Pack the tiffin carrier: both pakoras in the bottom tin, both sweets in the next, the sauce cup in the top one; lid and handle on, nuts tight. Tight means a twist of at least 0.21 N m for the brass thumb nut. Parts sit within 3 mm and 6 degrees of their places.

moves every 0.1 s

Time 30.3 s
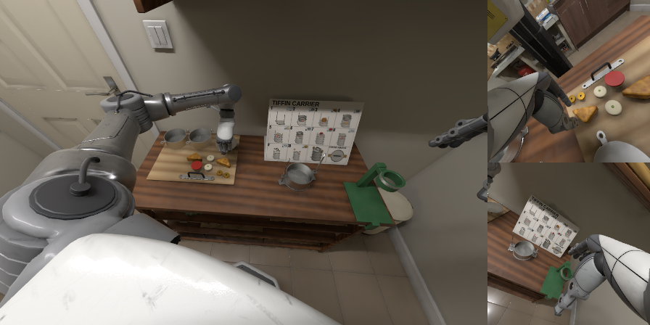C551 R601558298500600500518500598104t509490633i525612635m507613635r489613631e653538215 L478635381500600507508493599015t515471635i516428635m507453580r489456571e416569352 E525551

L488523495500499499500t499506500
L488526496
L491527497
L496524498
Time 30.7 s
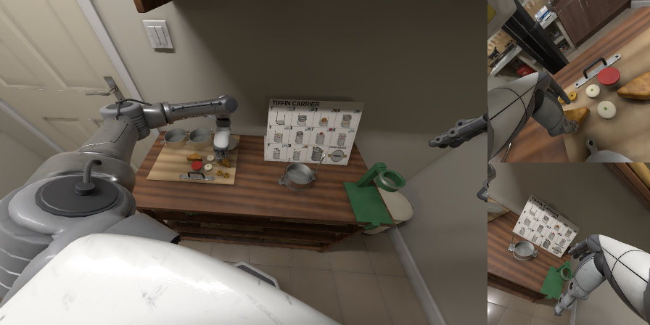C551 R601558298500600500518500598104t509490633i525612635m507613635r489613631e653538215 L473647380501600507507493600025t514478634i516421635m507453580r489456571e414574349 E525551

L499520498
L500515499
L500509499
hold
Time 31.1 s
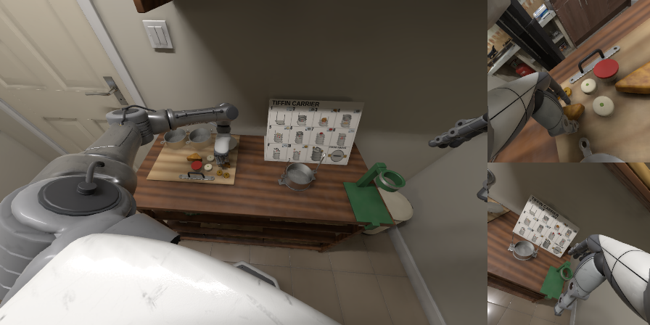C551 R601558298500600500518500598104t509490633i525612635m507613635r489613631e653538215 L473654380501600507507493600025t514478634i516421635m507453580r489456571e415578349 E525551

L499499499
hold
hold
hold
Lt501494500i500503500
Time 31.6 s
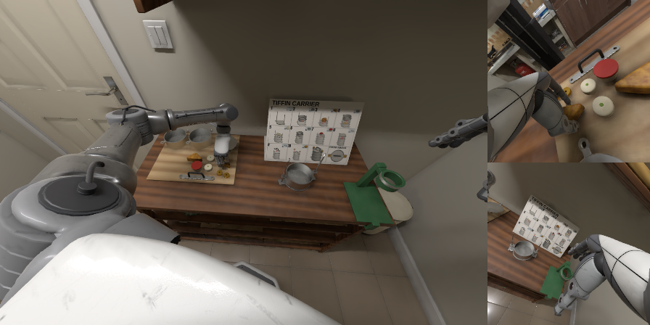C551 R601558298500600500518500598104t509490633i525612635m507613635r489613631e653538215 L473654380501600507507493600025t514478634i516421635m507453580r489456571e415578348 E525551

Lt502491500i500507500
Lt501493500i500510500
Lt501495500i500510500
Lt500496499i500502499
